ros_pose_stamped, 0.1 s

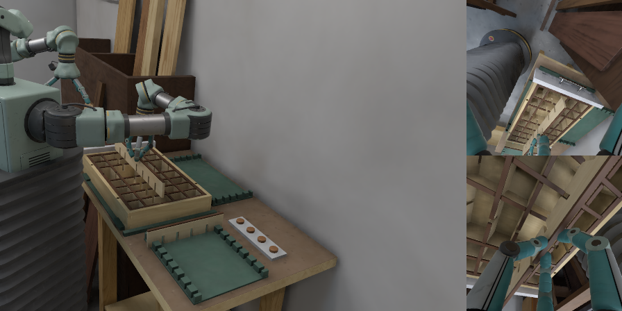R 401 -180 142, -10 6 -99, -86 49 12, 21, tips 0 -3 145, 22 15 147, -22 15 146. L 445 210 265, 0 -1 -100, 89 45 0, 142, tips 0 109 127, 95 -55 129, -95 -55 129. Base. Camera -691 -1046 715, 85 38 -37, 44 -89 11
right_pose: {position: {x: 0.4009, y: -0.1804, z: 0.1416}, orientation: {x: 0.503, y: -0.863, z: -0.050, w: 0.029}}
right_gripper: {position: 0.0212}
right_thumb: {thumb_x: 0.0000, thumb_y: -0.0028, thumb_z: 0.1446}
right_index: {index_x: 0.0217, index_y: 0.0152, index_z: 0.1465}
right_middle: {middle_x: -0.0217, middle_y: 0.0152, middle_z: 0.1465}
left_pose: {position: {x: 0.4445, y: 0.2099, z: 0.2647}, orientation: {x: 0.525, y: 0.851, z: -0.002, w: 0.002}}
left_gripper: {position: 0.1421}
left_thumb: {thumb_x: 0.0000, thumb_y: 0.1092, thumb_z: 0.1270}
left_index: {index_x: 0.0949, index_y: -0.0549, index_z: 0.1290}
left_middle: {middle_x: -0.0949, middle_y: -0.0548, middle_z: 0.1290}
base: {forward: 0.0000, left: 0.0000, turn_left: 0.000}

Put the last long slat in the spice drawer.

right_pose: {position: {x: 0.3901, y: -0.1752, z: 0.1394}, orientation: {x: 0.503, y: -0.862, z: -0.053, w: 0.030}}
right_gripper: {position: 0.0185}
right_thumb: {thumb_x: 0.0000, thumb_y: 0.0122, thumb_z: 0.1352}
right_index: {index_x: 0.0195, index_y: 0.0006, index_z: 0.1429}
right_middle: {middle_x: -0.0198, middle_y: 0.0006, middle_z: 0.1428}
left_pose: {position: {x: 0.4447, y: 0.2097, z: 0.2647}, orientation: {x: 0.525, y: 0.851, z: -0.002, w: 0.002}}
left_thumb: {thumb_x: 0.0000, thumb_y: 0.1093, thumb_z: 0.1269}
left_index: {index_x: 0.0957, index_y: -0.0555, index_z: 0.1280}
left_middle: {middle_x: -0.0957, middle_y: -0.0554, middle_z: 0.1280}
base: {forward: -0.0002, left: -0.0002, turn_left: 0.000}
